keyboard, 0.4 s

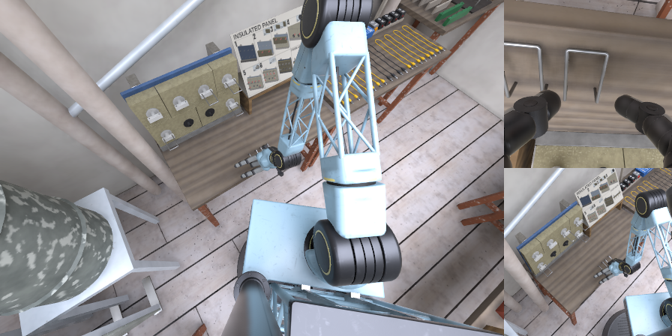R 35 949 496, -37 82 44, -79 -2 -61, 52, tips 0 -39 176, 30 125 157, 0 37 178, -30 124 158. Base. Camera 1014, 0 91 42, 100 0 0

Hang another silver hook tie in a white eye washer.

> a4 f5 w8
